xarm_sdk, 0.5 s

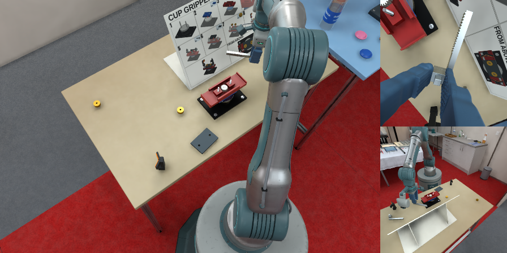R 557 -265 128, 0 -1 -100, 85 -52 0, 19. Base. Camera -38 216 991, 42 -16 -89, -36 -93 0
arm.set_servo_cartesian([557.2, -264.9, 127.8, 180.0, 0.4, 58.4])
arm.set_gripper_position(177)
base.move(0.0, 0.0, 0.0)

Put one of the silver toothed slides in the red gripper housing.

arm.set_servo_cartesian([522.7, -189.3, 125.1, 179.8, 0.3, 100.8])
arm.set_gripper_position(0)
base.move(0.2, 0.0, 0.0)
